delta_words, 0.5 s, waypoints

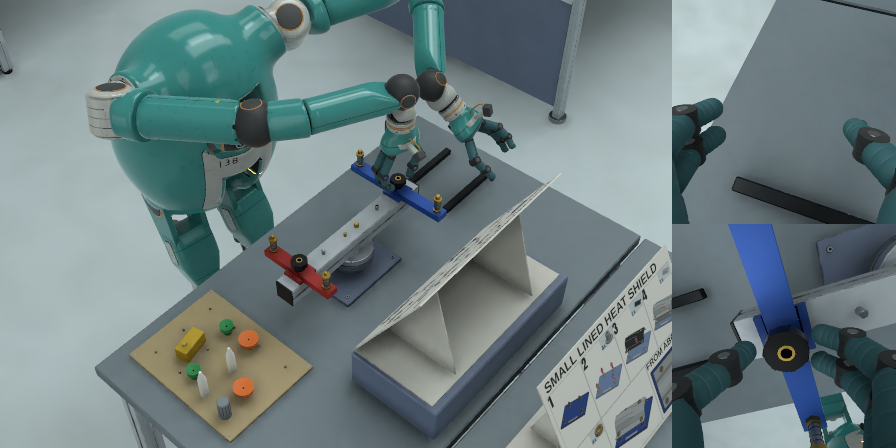R 99 1403 1462, 0 100 0, -83 0 -56, 41, tips 0 -30 146, 12 28 146, -12 28 147. L 334 1459 1574, 67 67 -33, -46 1 -89, 90, tips 0 54 146, 12 -53 147, -12 -53 146. Base. Camera 1560, -2 73 69, 100 3 0

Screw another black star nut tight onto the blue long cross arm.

R left 1 away 1 ccw 61 open 1t500500500i500500500m500501500 L right 0 open 1t500500500i500500500m500500501 B500500500
